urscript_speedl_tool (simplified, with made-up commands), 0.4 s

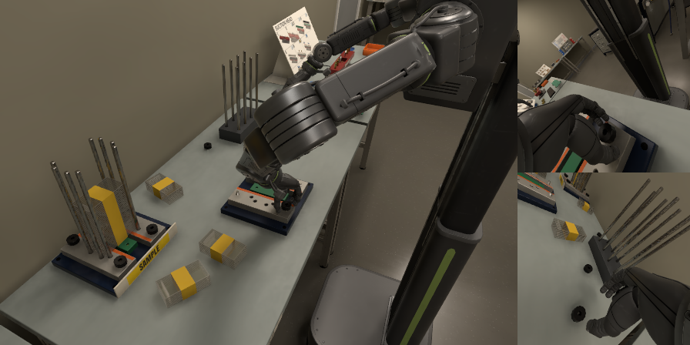R 144 603 1247, 0 100 0, -97 0 -25, 45, tips 13 11 105, 17 69 105, 3 69 105, -11 69 102, -23 71 91. L 78 634 684, 0 100 0, -78 0 -63, 40, tips 12 -12 104, 20 -66 106, 5 -65 105, -8 -34 55, -18 -33 50. Base. Camera 691, 0 61 79, 100 -1 0

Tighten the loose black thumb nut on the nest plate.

right: speedl(in_tool([0.001, 0.000, -0.001, 0.00, 0.00, 0.00]), a=5)
right: rq_move(111)
right: set_thumb([0.000, 0.000, 0.000])
right: set_index([0.000, 0.000, 0.000])
right: set_middle([0.000, 0.000, 0.000])
right: set_ring([0.000, 0.000, 0.000])
right: set_little([0.000, 0.000, 0.000])
left: speedl(in_tool([0.001, 0.003, 0.001, -0.01, 0.00, -1.20]), a=5)
left: rq_move(128)
left: set_thumb([0.000, 0.000, 0.000])
left: set_index([0.000, 0.000, 0.000])
left: set_middle([0.000, 0.000, 0.000])
left: set_ring([0.000, 0.000, 0.000])
left: set_little([0.000, 0.000, 0.000])
set_base([0.000, 0.000, 0.000])
